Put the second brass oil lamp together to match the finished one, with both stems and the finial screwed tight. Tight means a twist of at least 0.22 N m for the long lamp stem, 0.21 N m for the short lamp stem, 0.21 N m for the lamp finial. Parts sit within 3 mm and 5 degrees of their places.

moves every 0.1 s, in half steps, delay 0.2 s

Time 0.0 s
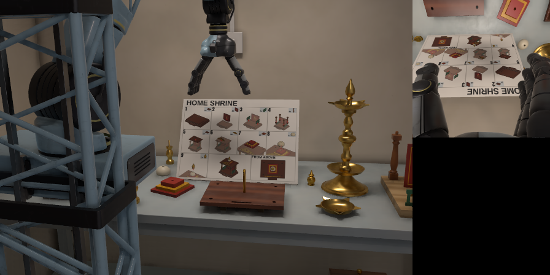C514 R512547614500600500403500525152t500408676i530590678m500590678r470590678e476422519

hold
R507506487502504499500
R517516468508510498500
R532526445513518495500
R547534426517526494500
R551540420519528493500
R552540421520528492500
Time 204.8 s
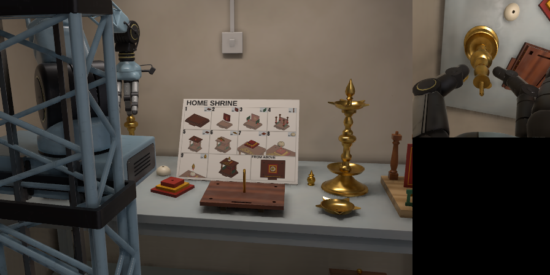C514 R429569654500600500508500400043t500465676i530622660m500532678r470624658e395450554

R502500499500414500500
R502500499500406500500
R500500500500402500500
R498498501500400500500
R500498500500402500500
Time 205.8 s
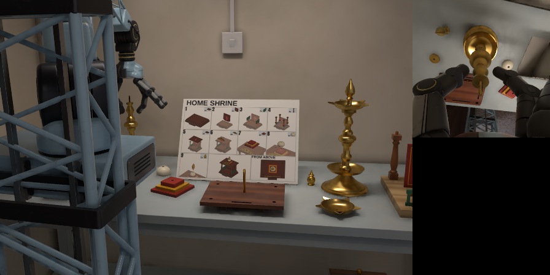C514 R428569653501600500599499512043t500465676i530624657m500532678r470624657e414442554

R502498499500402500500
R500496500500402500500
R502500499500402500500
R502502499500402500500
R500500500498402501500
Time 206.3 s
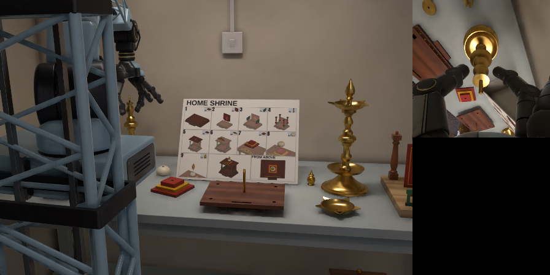C514 R428568653501600500553500585043t500465676i530624657m500532678r470624657e424440554

R500498500498402501500
R500500500500402500500
R500500500501402502500
R500500500500402500500
R501500502500402500500e533502503
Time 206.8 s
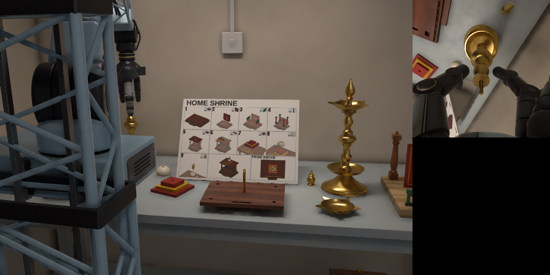C514 R428569653501600500466500594043t500465676i530624657m500532678r470624657e435440554

R500500500498402501500
R499500498498402501500
R502500499500402500500
R500500500500402500500
R500498500500402500500
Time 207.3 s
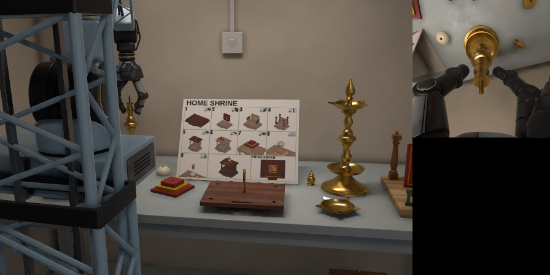C514 R429569653500600500405500532043t500465676i530624657m500532678r470624657e445441555

R500500500500402500500
R502500499501402502500
R500500500500402500500
R500500500500402500500
R498500501498402501500
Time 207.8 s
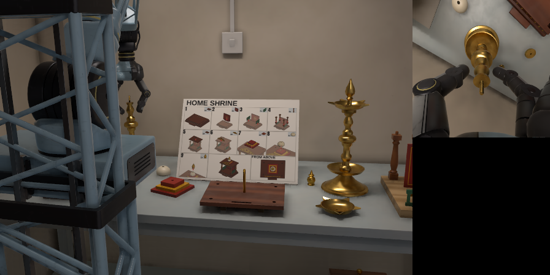C514 R429568653500600500416500446043t500465676i530624657m500532678r470624657e455443555

R502500499498402501500
R502500499500402500500
R499500498501408502500
R499500498501424502500
R502502499500446500500
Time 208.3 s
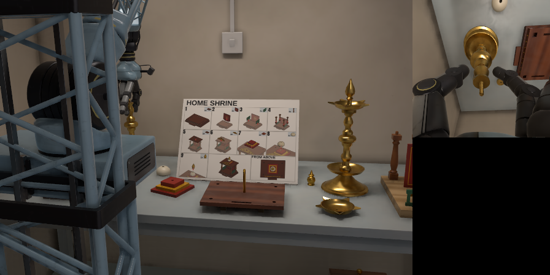C514 R429568653500600500489500401043t500465676i530624657m500532678r470624657e466448557

R500500500500472500500
R500498500
hold
hold
Rt500504500m500497500
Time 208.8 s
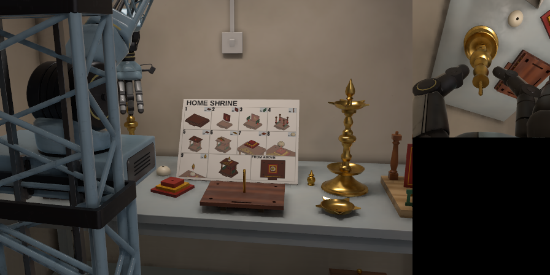C514 R429568653500600500523500403043t500465676i530624657m500532678r470624657e469449557

Rt500506500m500495500
Rm500495500
Rt500506500m500495500
Rt500506500m500495500
Rt500506500m500495500
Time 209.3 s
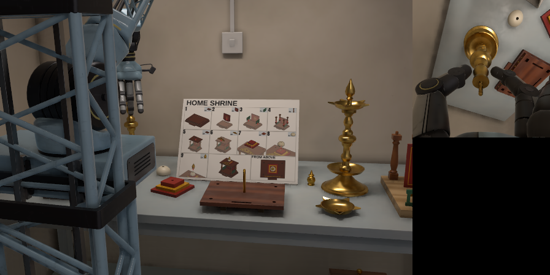C514 R429569653500600500522500402032t500471676i530624657m500527678r470624657e469449557

Rt500501500m500495500
Rm500499500
Rt500505498i500499501m500495498r500499501
Rt500509497i500495504m500490496r500494505
Rt500512496i500493506m500485495r500493506
Ri500492506m500486495r500492506
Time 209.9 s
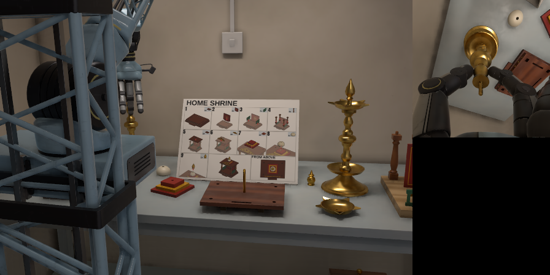C514 R429569653500600500522500402025t500474676i530623659m500522678r470623658e469449557

Ri500492506r500492506
Ri500492506r500492506
Ri500492505r500492505
Ri500492505r500492505
Ri500492505r500492505
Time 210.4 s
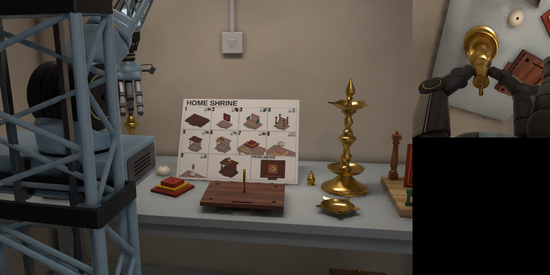C514 R429569653500600500522500402024t500475676i530610668m500522678r470610668e469449557

Ri500492505r500492505
Ri500492504r500492504
Ri500495502r500493503
R502498499500508500500i500497501r500495502
R502500499500530500500i500496501r500497502
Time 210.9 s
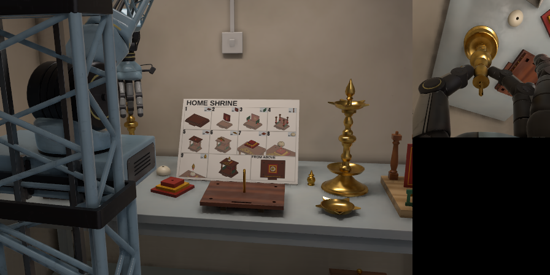C514 R429569653500600500522500402024t500475676i530598675m500522678r470598675e469449557

R502500499500556500500
R500498500500578500500
R500498500500592500500
R500500500500598500500
R500500500499600498500
